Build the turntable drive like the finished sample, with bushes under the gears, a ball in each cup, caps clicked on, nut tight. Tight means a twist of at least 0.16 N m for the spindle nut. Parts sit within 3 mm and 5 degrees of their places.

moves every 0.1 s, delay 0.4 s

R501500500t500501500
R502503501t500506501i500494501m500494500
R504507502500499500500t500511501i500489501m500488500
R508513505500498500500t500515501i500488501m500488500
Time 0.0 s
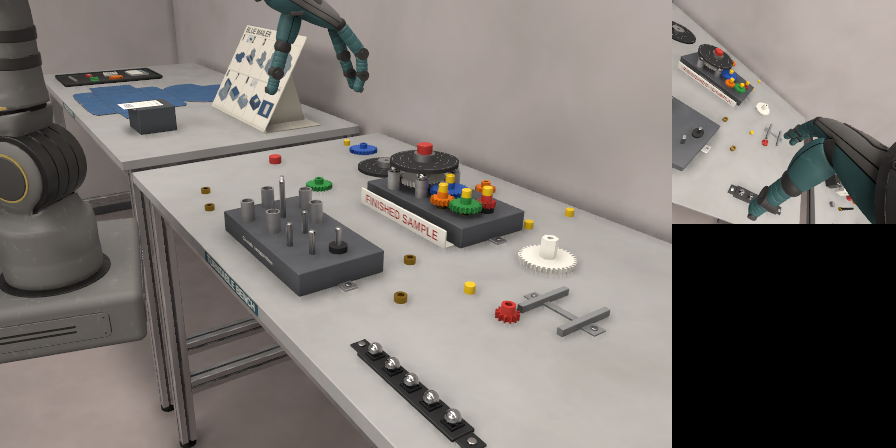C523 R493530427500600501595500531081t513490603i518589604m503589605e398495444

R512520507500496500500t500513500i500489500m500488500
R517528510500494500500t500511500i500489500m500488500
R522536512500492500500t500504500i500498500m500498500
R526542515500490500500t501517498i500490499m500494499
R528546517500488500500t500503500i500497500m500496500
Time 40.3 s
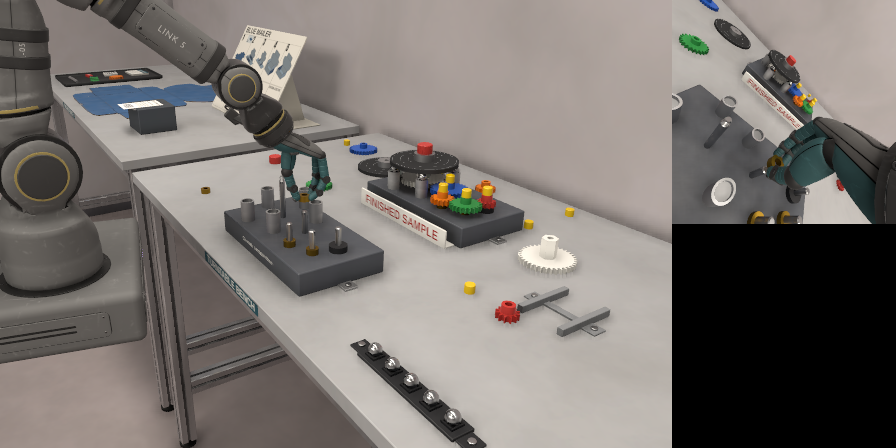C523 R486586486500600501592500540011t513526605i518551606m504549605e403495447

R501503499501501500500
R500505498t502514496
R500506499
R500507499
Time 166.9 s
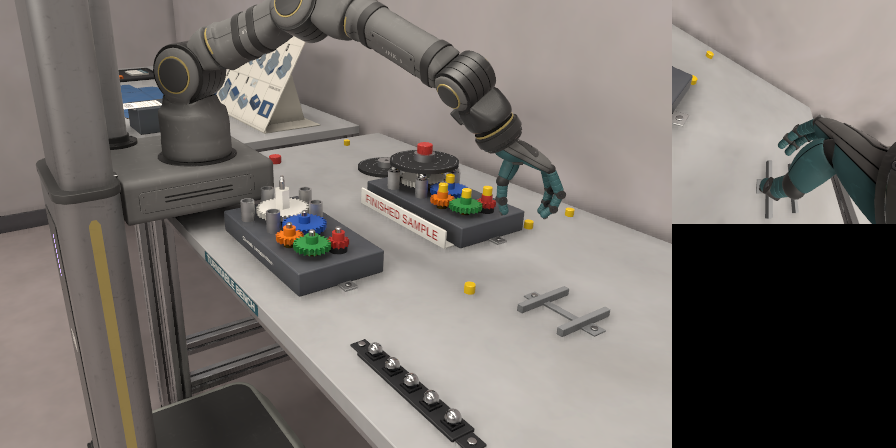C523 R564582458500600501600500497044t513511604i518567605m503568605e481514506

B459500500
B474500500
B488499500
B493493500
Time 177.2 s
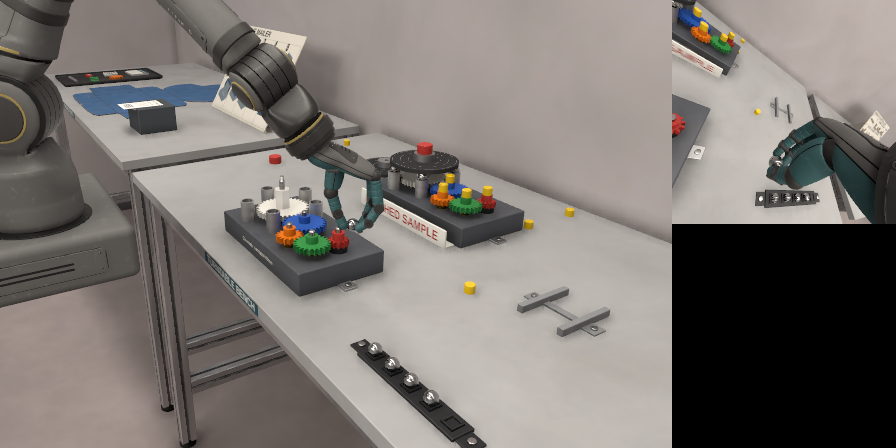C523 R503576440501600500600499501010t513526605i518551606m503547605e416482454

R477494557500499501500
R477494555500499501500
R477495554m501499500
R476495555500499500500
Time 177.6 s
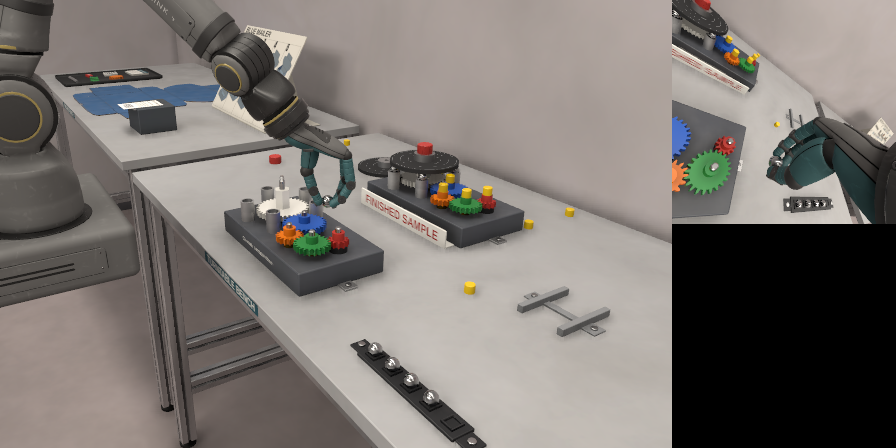C523 R494575458501600500600499502010t513526605i518551606m503547605e406479458

R475495557500499500500e492498485
R474496559
R472497560
R471499561501499500500
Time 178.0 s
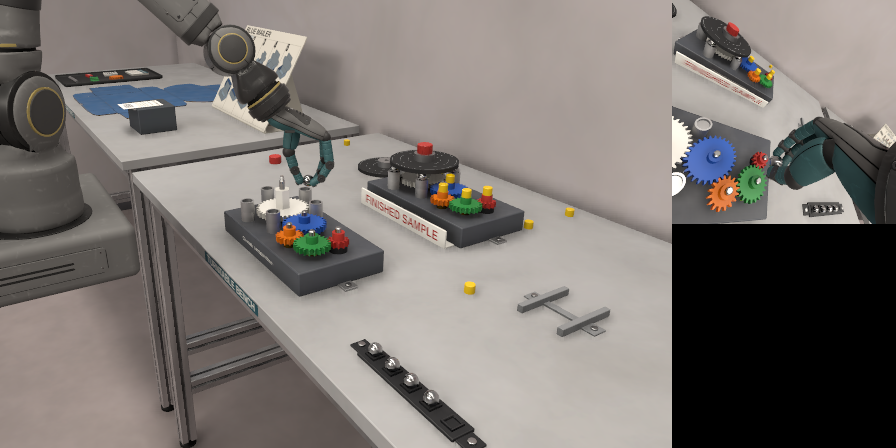C523 R486573475500600500600500503010t513526605i519551606m504548605e400478457

R472502560
R474510556
R476519551
R481528542500499500500
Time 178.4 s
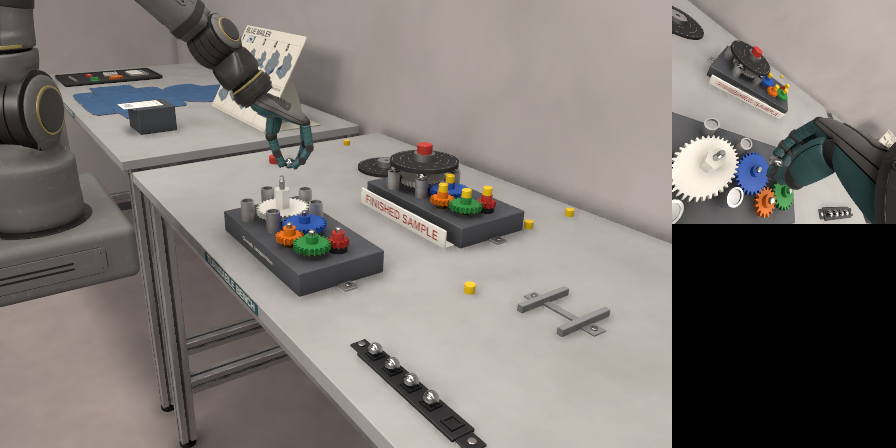C523 R478572494501600500600499504011t513526605i519551606m504548605e398478456

R485533532
R491533520
R495529511
R498522504
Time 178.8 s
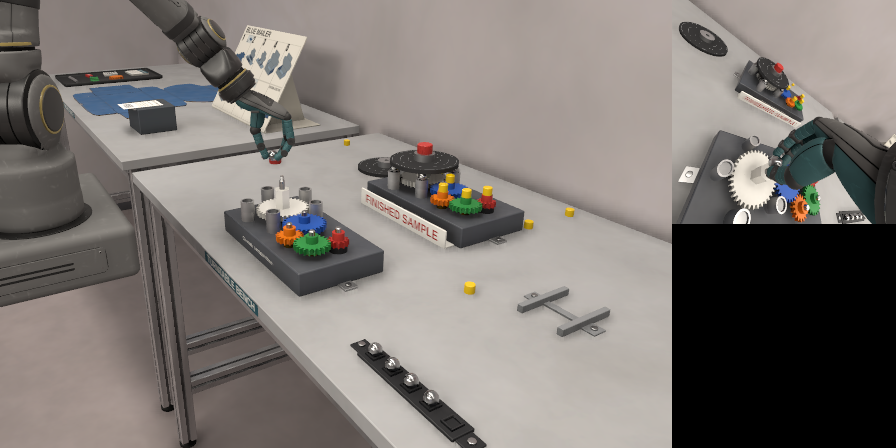C523 R470577511500600500600500505011t513526605i519551606m504548605e397479467

R499515501
hold
hold
hold
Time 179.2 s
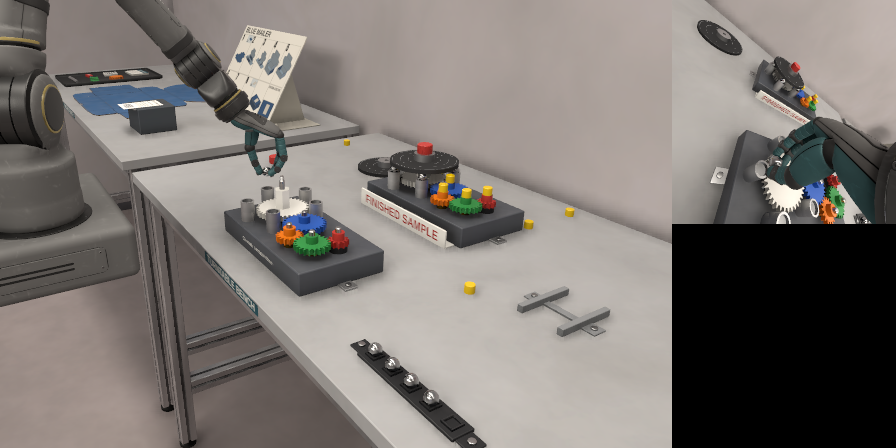C523 R467586516501600500600499505011t513526605i519551606m504548605e396483479

hold
Rt503509498
hold
R501500499
hold
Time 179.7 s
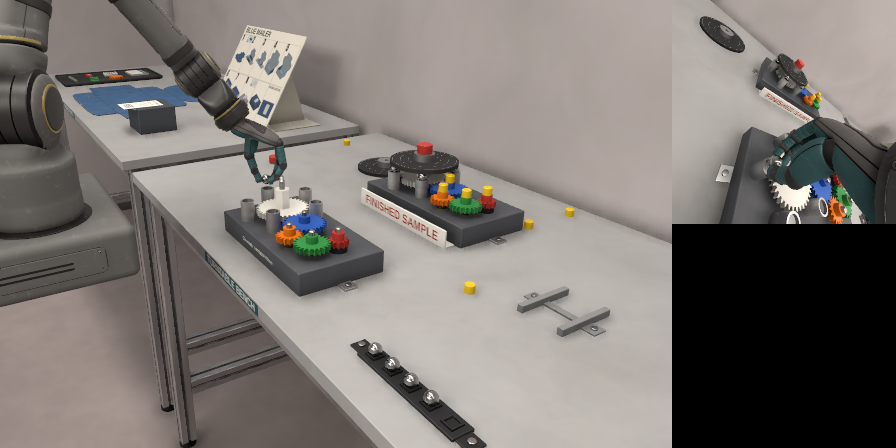C523 R467588516501600500600499506011t513526605i519551606m504548605e396484481

hold
hold
R501500499
R502502498
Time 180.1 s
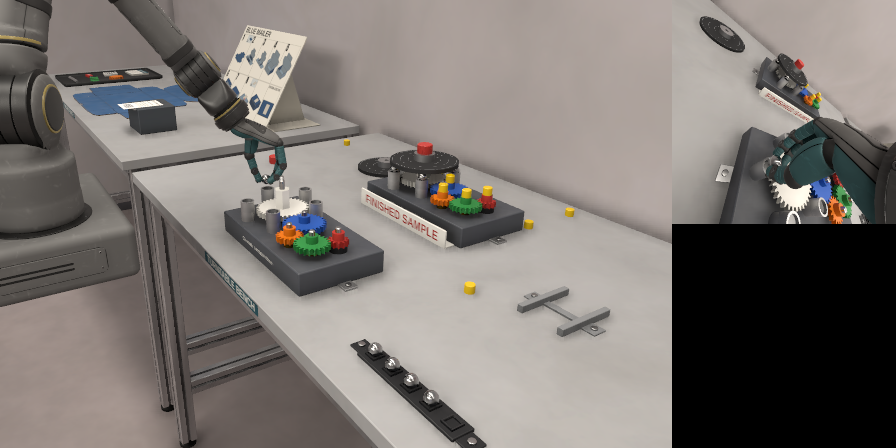C523 R467588516501600500600499506011t514526605i519551606m504548605e396484482

R502503497t500510497
R502504497
R502504497
R502504498
R502503498
R501503499
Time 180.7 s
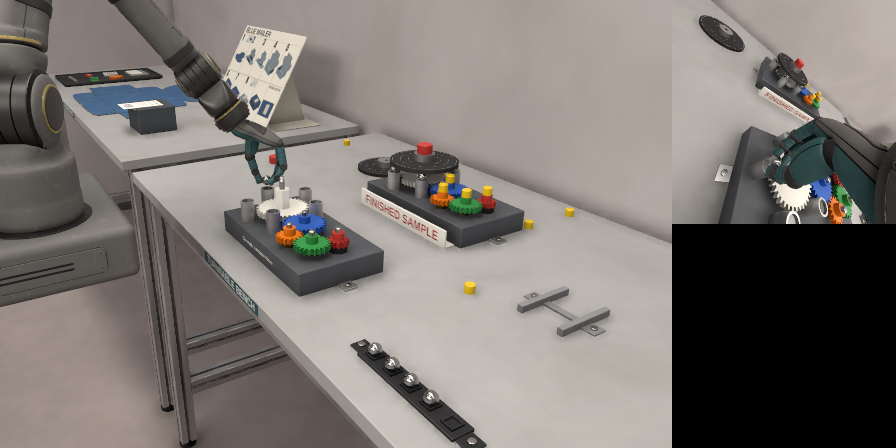C523 R467589515501600500600499505011t514526605i519551606m504548605e396484482

R501503499
hold
hold
hold
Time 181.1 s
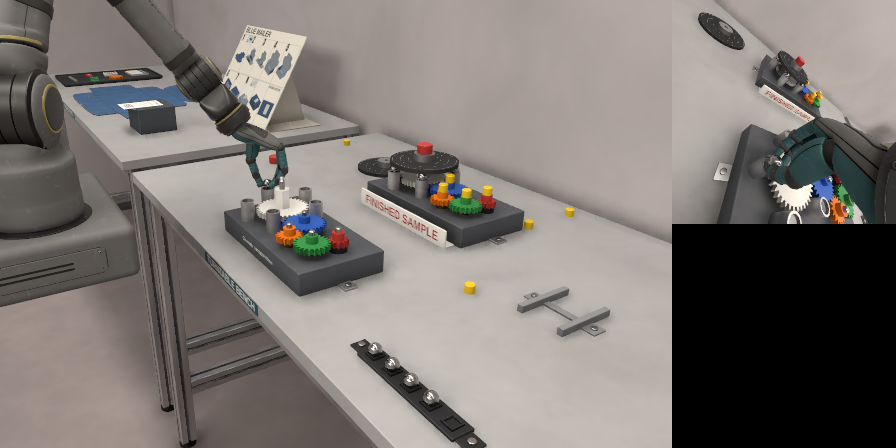C523 R467590515501600500600499506011t513526605i519551606m504548605e396485484

Rt502509498
Rt501504499i499496499m500500499
Rt500499500i500501500m500501500
hold
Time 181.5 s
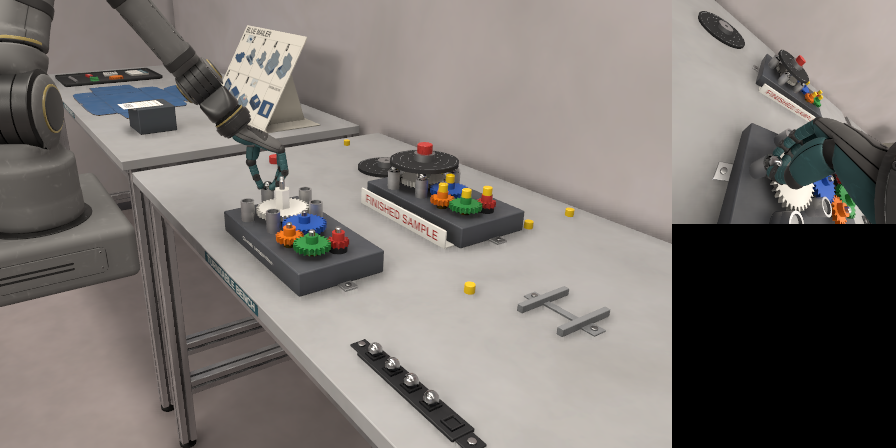C523 R467591515501600500600499506011t513526605i519551606m504548605e396485485

Rt500499500i500502500m500502501
Rt500498500i500502500m500503500
Rt500497500i500503500m500504500
Rt500492500i500508500m500511500
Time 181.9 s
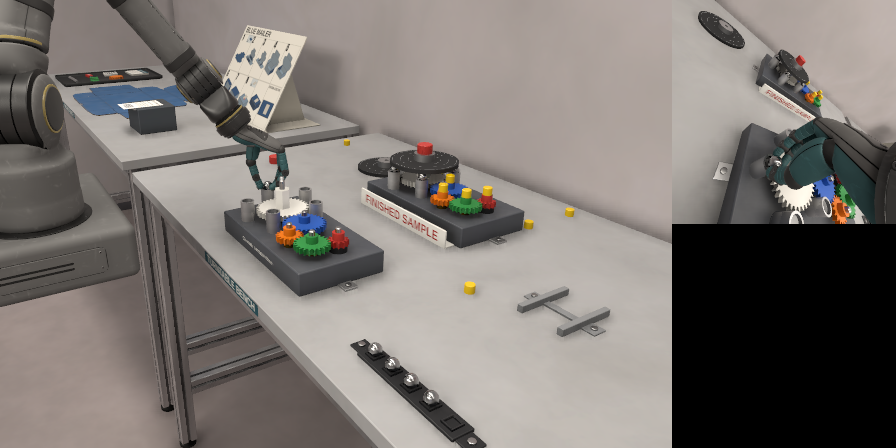C523 R467591515501600500600499506013t513525605i519553606m504549605e396485484

Rt500490500i500510500m500513500
Rt500493500
hold
Ri499501500
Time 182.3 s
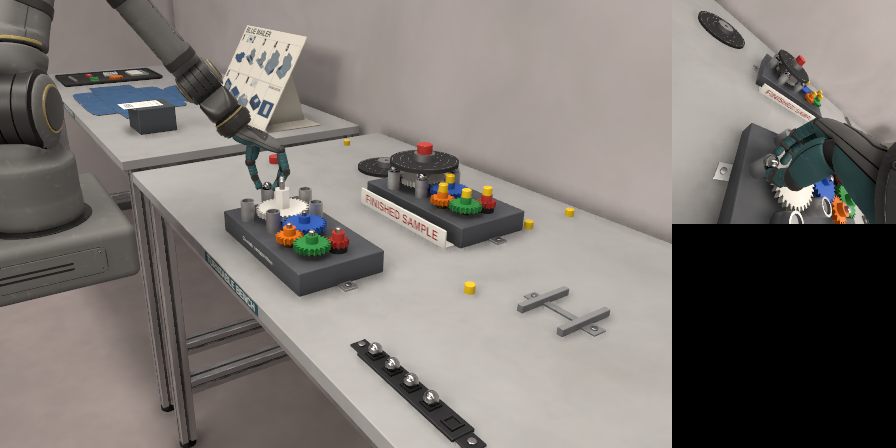C523 R467591515501600500600499506021t513521605i519556606m504554605e396485484

hold
hold
hold
R501497499
R501494499
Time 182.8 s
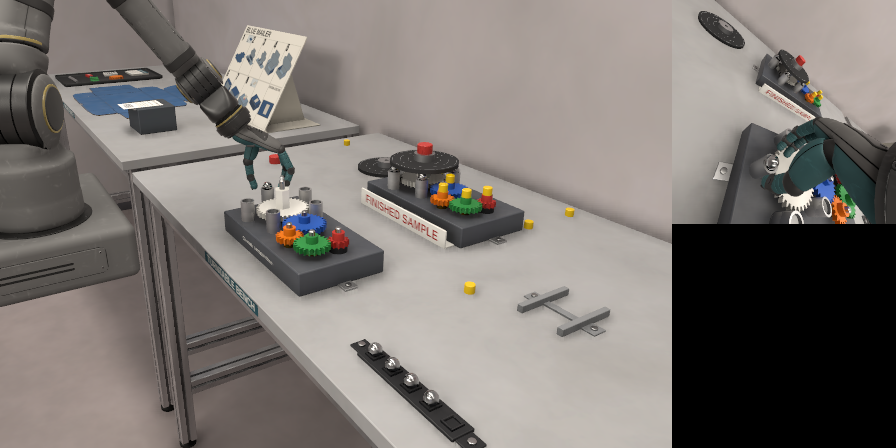C523 R467591515501600500600499506037t513514605i518564606m504564605e396485484

R501487499
R500479499
R502471496
R504465491
R509464480
R514467468
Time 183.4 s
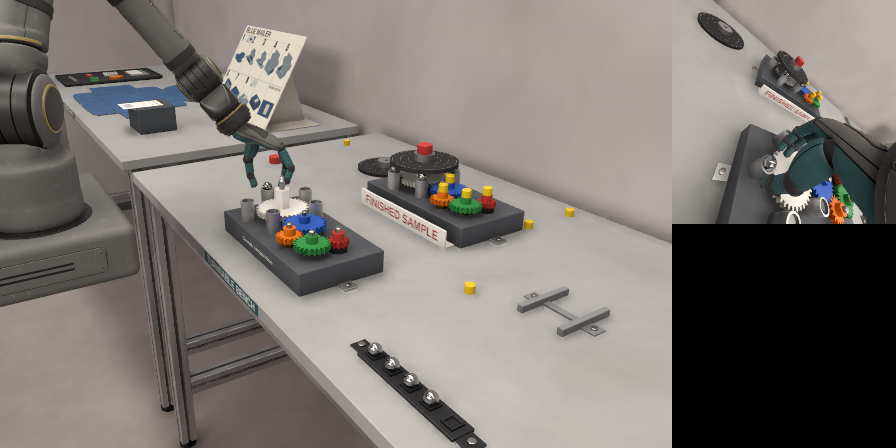C523 R468589515501600501600499505037t513514605i518564606m504564605e396483481

R520476456
R525485448500501500500
R527493443
R528498440
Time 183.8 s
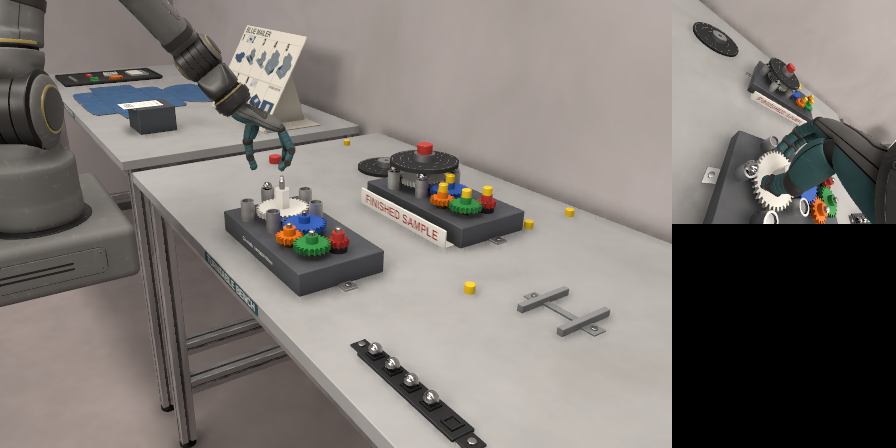C523 R469578511501600501600499506037t513514605i518564606m504564605e397479467

R528502439500501500500
R528505439
R527507442500502500500
R526507446
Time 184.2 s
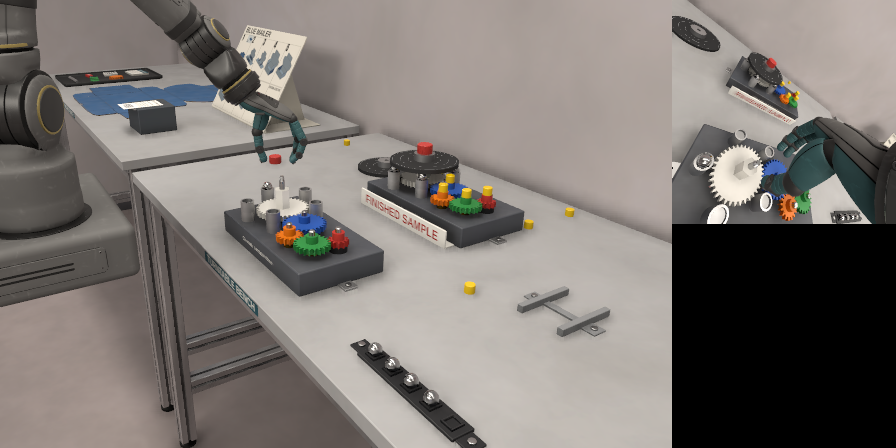C523 R476573495501600501600499505037t513514605i518564606m504564605e399478456

R524507451
R523507453499501499500
R522509454
R523510450500502500500e526506491
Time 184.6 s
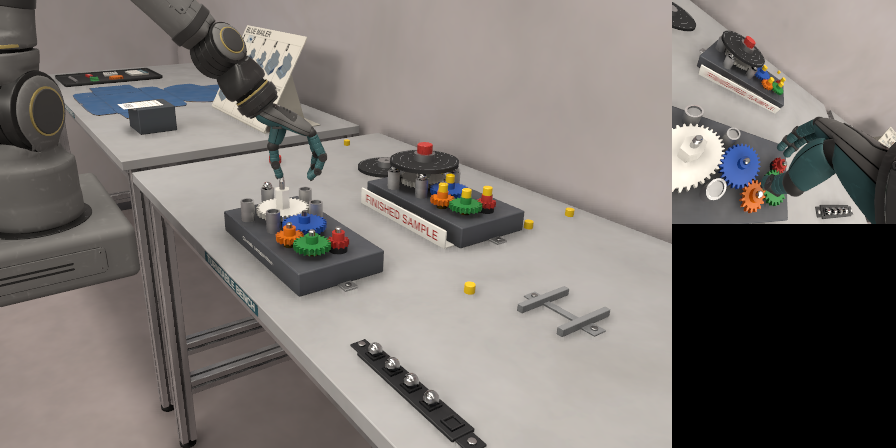C523 R485575477500600502600500504037t513514605i518564606m504564605e401478458

R525511444500502500500
R528510439500502500500
R529510436500502499500
R529510436
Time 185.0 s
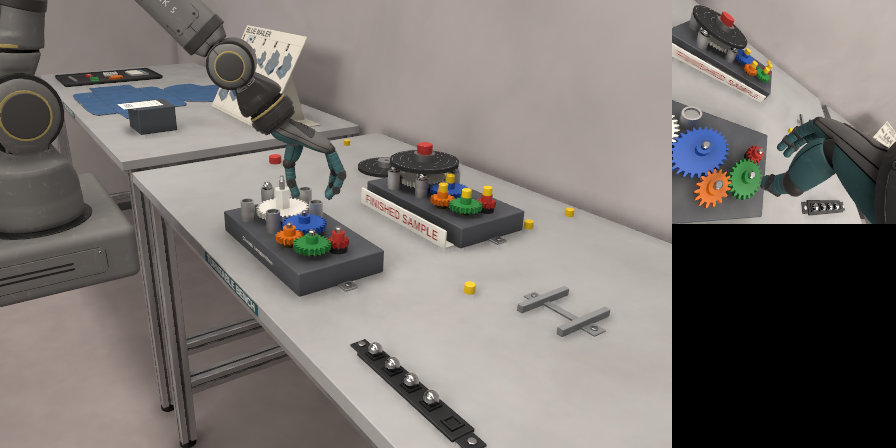C523 R492577462500600501600500503037t513514605i518564606m504564605e407479457

R528510438500502499500
R527511440
R526511441500502500500
R525511440
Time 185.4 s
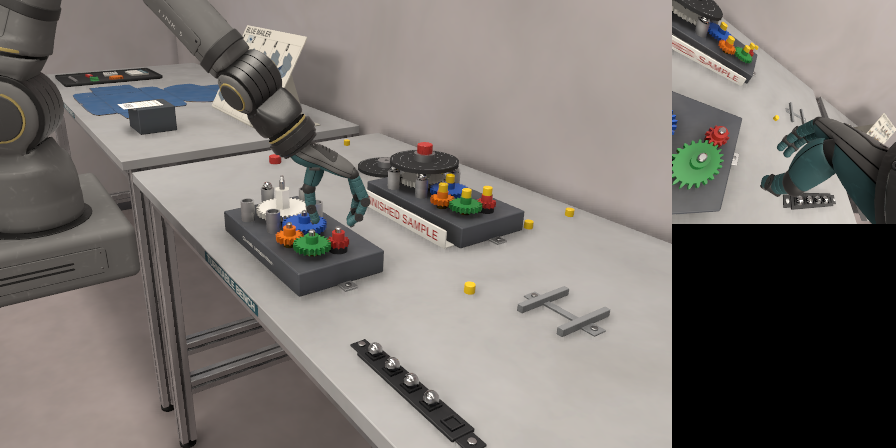C523 R501581444500600501600500500037t513514605i518564606m504564605e418483450

R525510439
R525509438
R526510439499501499500
R525514441499502499500
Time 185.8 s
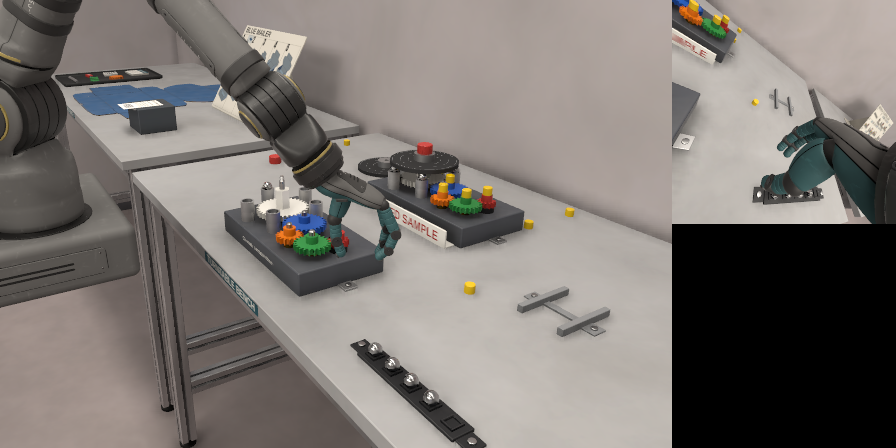C523 R509584425500600501600500499037t513514605i518564606m504564605e427489443

R525521446
R522528455
R518533466
R513534477
